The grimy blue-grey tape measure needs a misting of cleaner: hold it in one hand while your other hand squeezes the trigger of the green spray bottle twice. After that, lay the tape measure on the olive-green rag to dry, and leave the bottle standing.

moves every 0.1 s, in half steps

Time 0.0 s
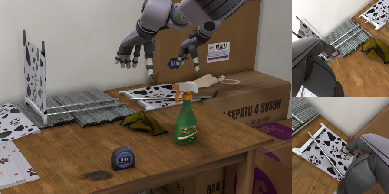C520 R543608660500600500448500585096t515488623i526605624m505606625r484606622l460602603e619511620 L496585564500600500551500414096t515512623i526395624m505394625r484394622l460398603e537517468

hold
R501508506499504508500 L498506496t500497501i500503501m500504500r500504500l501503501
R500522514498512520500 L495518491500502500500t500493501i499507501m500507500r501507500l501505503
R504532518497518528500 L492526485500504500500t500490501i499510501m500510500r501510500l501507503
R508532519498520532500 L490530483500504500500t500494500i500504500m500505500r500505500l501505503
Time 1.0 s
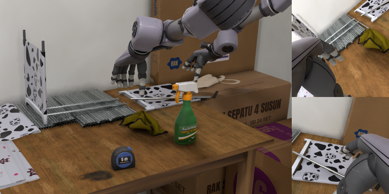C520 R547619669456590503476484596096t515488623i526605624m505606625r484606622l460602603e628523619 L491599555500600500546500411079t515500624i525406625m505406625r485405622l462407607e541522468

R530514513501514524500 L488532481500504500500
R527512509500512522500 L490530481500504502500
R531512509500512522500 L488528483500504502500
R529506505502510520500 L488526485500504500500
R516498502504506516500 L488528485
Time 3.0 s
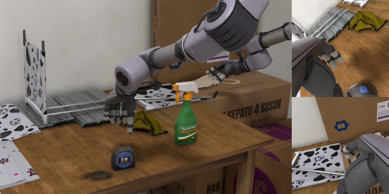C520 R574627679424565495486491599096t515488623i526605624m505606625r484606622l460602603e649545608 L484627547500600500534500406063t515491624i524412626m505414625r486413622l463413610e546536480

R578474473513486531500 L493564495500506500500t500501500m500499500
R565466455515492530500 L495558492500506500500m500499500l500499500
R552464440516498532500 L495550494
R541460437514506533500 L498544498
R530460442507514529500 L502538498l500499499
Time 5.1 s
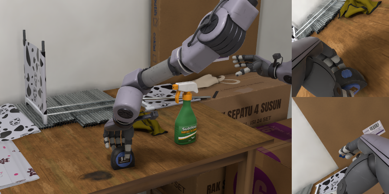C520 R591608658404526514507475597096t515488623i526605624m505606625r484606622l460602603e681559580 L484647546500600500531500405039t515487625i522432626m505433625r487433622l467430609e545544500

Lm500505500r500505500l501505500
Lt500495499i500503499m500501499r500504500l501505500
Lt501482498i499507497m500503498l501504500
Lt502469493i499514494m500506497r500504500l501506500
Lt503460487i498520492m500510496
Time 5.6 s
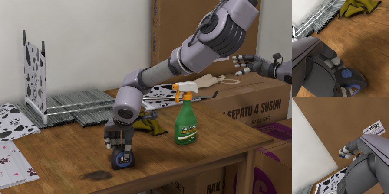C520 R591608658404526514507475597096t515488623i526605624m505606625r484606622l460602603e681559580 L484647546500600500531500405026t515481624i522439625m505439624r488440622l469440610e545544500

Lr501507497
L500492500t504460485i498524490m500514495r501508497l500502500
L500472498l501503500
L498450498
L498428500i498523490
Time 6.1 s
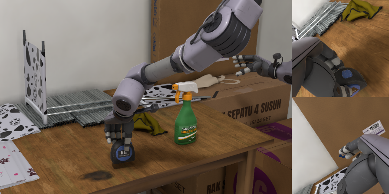C520 R591608658404526514507475597096t515488623i526605624m505606625r484606622l460602603e681559580 L484639546500600500531500405025t515481624i522440625m505440625r488441622l470444610e546543493

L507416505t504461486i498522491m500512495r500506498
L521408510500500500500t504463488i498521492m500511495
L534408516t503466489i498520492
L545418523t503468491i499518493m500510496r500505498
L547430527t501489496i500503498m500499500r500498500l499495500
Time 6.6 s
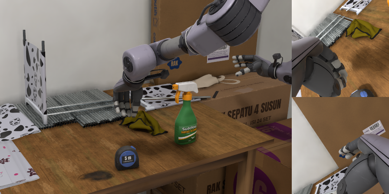C520 R591608658404526513507475597096t515488623i526605624m505606625r484606622l460602603e681559580 L492615550499600500531500405000t516459619i521450622m505450621r489447620l470444609e546532473

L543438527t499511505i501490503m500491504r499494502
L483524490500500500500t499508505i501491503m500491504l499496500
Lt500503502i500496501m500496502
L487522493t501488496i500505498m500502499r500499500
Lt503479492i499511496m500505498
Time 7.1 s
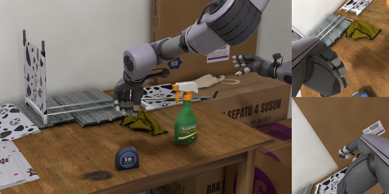C520 R591608658404526514507475597096t515488623i526605624m505606625r484606622l460602603e681559580 L491617550499600500531500405000t516458621i521446623m505443624r488441622l469440609e546531473

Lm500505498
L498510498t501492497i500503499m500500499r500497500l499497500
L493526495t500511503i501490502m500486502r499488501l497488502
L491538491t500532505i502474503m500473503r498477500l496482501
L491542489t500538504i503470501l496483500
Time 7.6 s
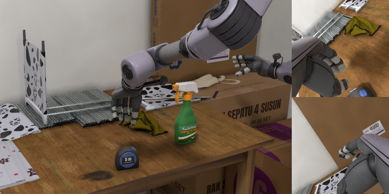C520 R591608658404526514507475597096t515488623i526605624m505606625r484606622l460602603e681559580 L489623548500600500531500405032t515474624i523427626m505426626r487423622l466424611e547534476

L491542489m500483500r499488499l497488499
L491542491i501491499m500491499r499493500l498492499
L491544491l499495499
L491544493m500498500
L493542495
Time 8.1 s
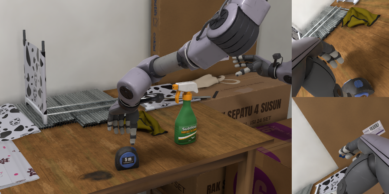C520 R591608658404526514507475597096t515488623i526605624m505606625r484606622l460602603e681559580 L487633546500600500531500405065t515493624i524413625m505413625r486413622l464413610e548540484

L495542494
L498542496
L498542498
L500538500
L500532500
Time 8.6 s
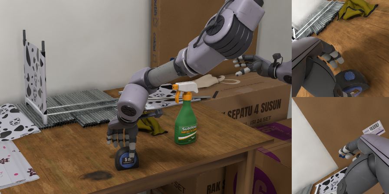C520 R591608658404526514507475596096t515488623i526605624m505606625r484606622l460602603e681559580 L487646545500600500531500405065t515494624i524413625m505413625r486413622l463413610e548544494

L498524500
hold
hold
hold
L500500498
Lt500496500i500504500m500504500r500503500l501503500
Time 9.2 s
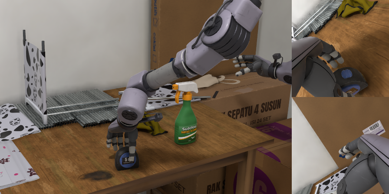C520 R591608658404526514507475597096t515488623i526605624m505606625r484606622l460602603e681559580 L486648545499600500531500405065t515494624i524413625m505413625r486413622l463413610e547545498

Lt500492500i499507500m500507500r501506500l501506500
Lt500490500i499510500m500510500r501509500l502508500
Lt500489500i499511500m500510500r501510499l502509500
Lt500490500i499511500m500510500r501511499l502510500
Lt500503500i499511500m500510500r501511500l502510500
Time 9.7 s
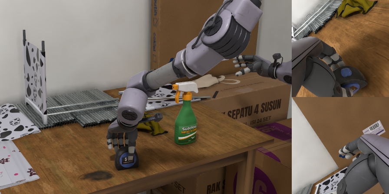C520 R591608658404526514507475597096t515488623i526605624m505606625r484606622l460602603e681559580 L486648545499600500531500405038t515481625i523428625m505427625r487426621l466426610e547545498

Li499510500m500511500r501511500l502510500
Lt500501500i500505500
Lt500486498i500503499m500500499
Lt502471493i499509496m500501497
Lt503461486i499516493m500506496
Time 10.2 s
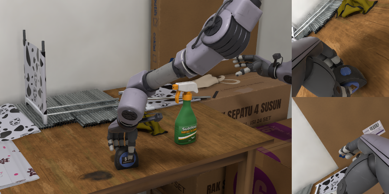C520 R591608658404526514507475597096t515488623i526605624m505606625r484606622l460602603e681559580 L486648545499600500531500405028t515478624i522435625m505435625r488436622l468436610e547545498

Lt504462485i498520492m500509496r501507498
L500488500t504463485i498524491m500512496l500502500
L500468498r501508497l501503500
L498446498t504463485
L500426498t504462484
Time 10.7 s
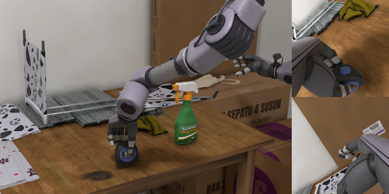C520 R591608658404526514507475597096t515488623i526605624m505606625r484606622l460602603e681559580 L486642545499600500531500405026t515476624i522436625m505436624r488437621l469438610e548543491

L506416503
L518408514
L529408523
L537414528
L540422530
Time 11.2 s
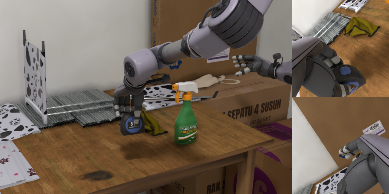C520 R591608658404526513507475597096t515488623i526605624m505606625r484606622l460602603e681559580 L492618549499600499531500405026t515476624i522436625m505436624r488437621l469439610e547532473

L537432528
L533440525
L528450521
L522464514
L509484507
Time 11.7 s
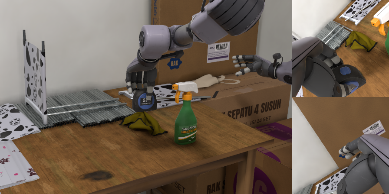C520 R591608658404526514507475597096t515488623i526605624m505606625r484606622l460602603e681559580 L501603555499600500531500405026t515476624i522436625m505436624r488437621l469439610e545524466

L500496502502500500500
hold
hold
L500498500 B499501499
B498506496
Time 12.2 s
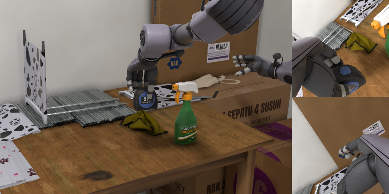C520 R591608658404526514507475596096t515488623i526605624m505606625r484606622l460602603e681559579 L501603556499600501531501405026t515476624i522436625m505436624r488437621l469439610e545524466

B496512492
B493518488
B490524483
B488530479
B487535476
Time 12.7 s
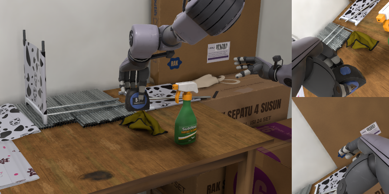C520 R590608650405526519513475596096t515488623i526605624m505606625r484606622l460602603e676559568 L494603553499600500525501403026t515476624i522436625m505436624r488437621l469439610e534524462

B485540472
B483546468
B481551465
B480554463
B479558460
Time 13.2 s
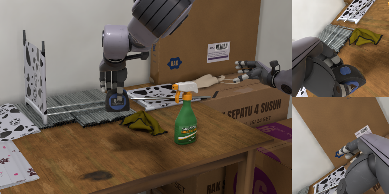C520 R586608634409526532525475593096t515488623i526605624m505606625r484606622l460602603e661559543 L478603551499600500512501401026t515476624i522436625m505436624r488437621l469439610e507524455

B478560458
B478562457
B477565455
B476567454
B476567454
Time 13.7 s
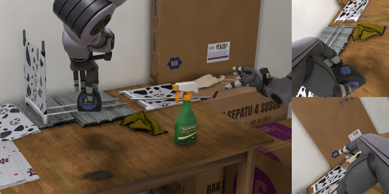C520 R578608615415526547541475588096t515488623i526605624m505606625r484606622l460602603e637559512 L457603550499600500495500400026t515476624i522436625m505436624r488437621l469439610e470524451

Lt505461484m500510497 B475569452
B475568452
B476566454
B477564456
B477564456
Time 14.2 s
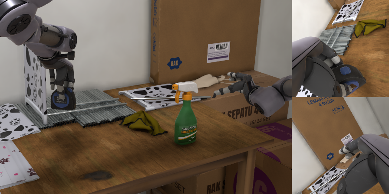C520 R566608596425526561556475579096t515488623i526605624m505606625r484606622l460602603e606559484 L436603554500600501478501403026t516476624i522435625m505436625r488437621l469439610e431524454

B478562457
B479558460
B480554463
B482549466
B484544469
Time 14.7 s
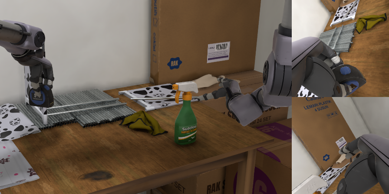C520 R554608582435526571566475570096t515488623i526605624m505606625r484606622l460602603e576559465 L419603559500600501464501407026t516476624i522435625m505436625r488437621l469439610e399524462

B485541471
B486535476
B488530479
B491523484
B493518487
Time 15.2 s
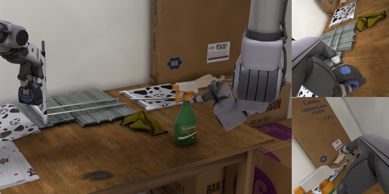C520 R546608575441526576572475565096t515488623i526605624m505606625r484606622l460602603e557559456 L410602564500600501456501410026t516476624i522435625m505436625r488437621l469439610e380524469

B494510492
B496504496
hold
hold
hold
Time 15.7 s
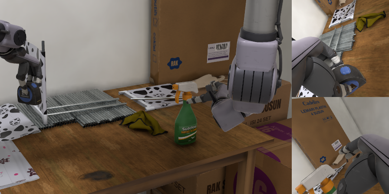C520 R545608574442526577573475564096t515488623i526605624m505606625r484606622l460602603e554559454 L409602564500600501455501411026t516476624i522435625m505436625r488437621l469439610e378524469

hold
L528500501506506495500
L559500502513510489500
L580500499516514484500
L595500500520516482500
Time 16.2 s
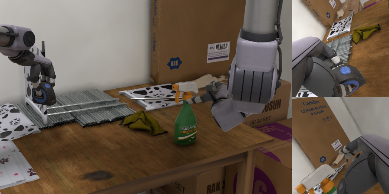C520 R545608574442526577573475564096t515488623i526605624m505606625r484606622l460602603e554559454 L420603564507599508450511414026t516476624i522435625m505436625r488437621l469439610e383530466

L605498500522518481500
L604498499520518482500
L604498499520518480500
R498500502 L602498497522518479500
R492504515 L602500499522518479500
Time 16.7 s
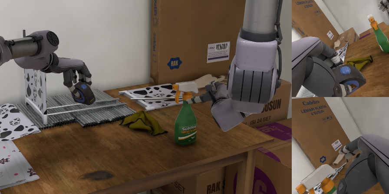C520 R545609574442526577573475564096t515488623i526605624m505606625r484606622l460602603e554559455 L453603565529592527440540430026t516476624i522435625m505436625r488437621l469439610e402545461

R481508530 L601502501520518480500
R475508543 L599502501520518480500
R471510543500498500500 L595500500520518480500
R472510537 L587500500516516482500
R472510537 L579500503514516484500
